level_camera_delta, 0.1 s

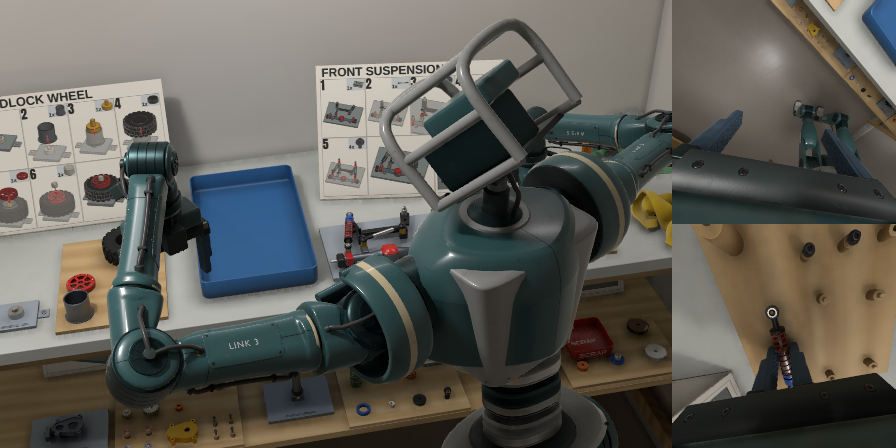R 369 1188 1709, 0 100 0, 4 0 -100, 17. L -283 905 1139, 0 100 0, 79 0 62, 110. Base. Camera 1213, -2 58 81, 100 3 0

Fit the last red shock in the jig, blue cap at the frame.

R499490499500501500483 L500500500 B500500500
